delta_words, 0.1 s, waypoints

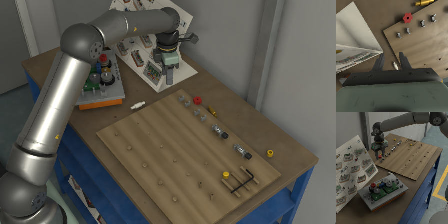R 2 935 1107, 0 100 0, 28 0 -96, 42. Base. Camera 1040, 0 71 71, 100 0 0

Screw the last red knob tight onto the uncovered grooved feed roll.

R right 50 down 8 near 15 ccw 15 B500500500
